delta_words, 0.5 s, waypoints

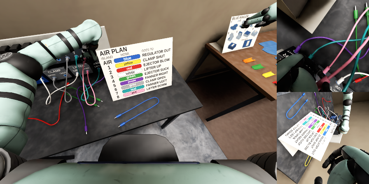R 390 150 367, 6 76 64, -100 9 0, 12, tips 14 22 91, 14 57 91, 5 37 62. L -323 364 443, -90 42 -14, -38 -89 -25, 4, tips 15 -27 90, 15 -48 91, 6 -38 53. Base. Head 0 52. Camera 536, 0 84 54, 100 0 0

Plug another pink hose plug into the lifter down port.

R down 48 away 1 tipaway 0 open 1t500500500i500500500m500500500 L right 0 close 4t501493497i501506497m500500500 B500500500
